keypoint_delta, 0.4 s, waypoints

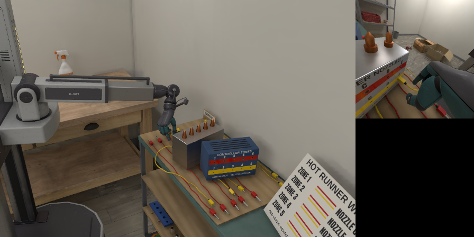R -20 937 1514, 27 94 -20, -60 0 -80, 11, tips 15 27 122, 15 69 123, 7 36 86, -9 31 79, -18 32 70. Base. Camera 1884, 1 48 88, 100 -1 0

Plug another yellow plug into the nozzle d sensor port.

R491501524502500533528500531t500500500i500500500m500500500r500500499l500500501 B500500500
